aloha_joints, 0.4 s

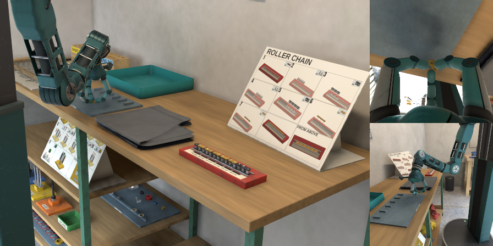R joints -10 13 108 28 -91 142, 464 119 38, -1 0 -100, -56 -83 0, 16, tips 0 -16 136, 14 8 136, -14 8 136. Torso joints 695. Base. Camera -834 -966 551, 83 45 -33, 49 -87 3
[-0.170, 0.220, 1.891, 0.486, -1.587, 2.479, 0.11, 0.000, -0.016, 0.136, 0.014, 0.008, 0.136, -0.014, 0.008, 0.136, 0.695, 0.000, 0.000, 0.000]

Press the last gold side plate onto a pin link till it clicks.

[-0.235, 0.192, 1.897, 0.291, -1.451, 2.748, 0.00, 0.000, -0.015, 0.136, 0.011, 0.007, 0.135, -0.012, 0.007, 0.135, 0.695, 0.000, 0.000, 0.000]
